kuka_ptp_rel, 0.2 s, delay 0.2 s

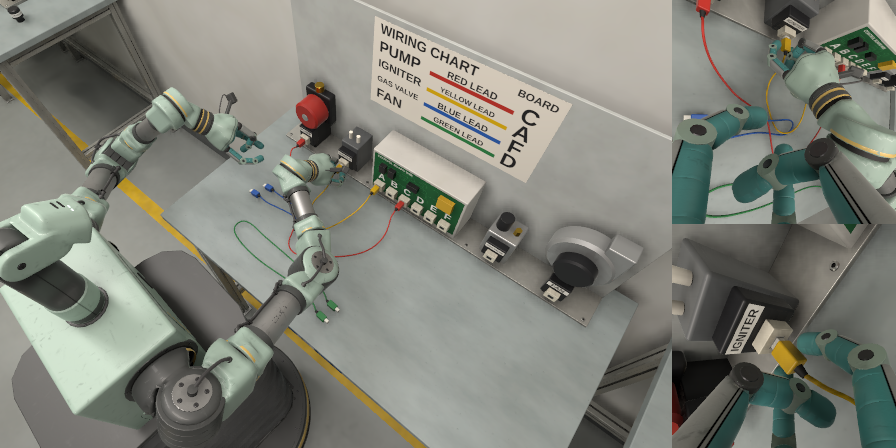R joints 67 -9 -73 59 39 -83 -91, 703 124 922, 76 7 -64, -64 -5 -76, 31, tips 0 28 102, 18 10 146, -18 10 147. L joints 46 52 -22 123 103 -98 -140, 526 231 1069, 57 -48 -67, 52 -43 74, 35, tips 0 -28 103, 21 -12 147, -21 -12 147. Torso joints 377. Base. Camera 155 -455 1896, 35 39 -85, 71 -71 -3

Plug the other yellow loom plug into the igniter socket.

R: PTP_REL {A1 -1.07, A2 1.01, A3 0.32, A4 3.98, A5 0.22, A6 -3.32, A7 1.89}
R: GRIP(31.4)
L: GRIP(35.7)
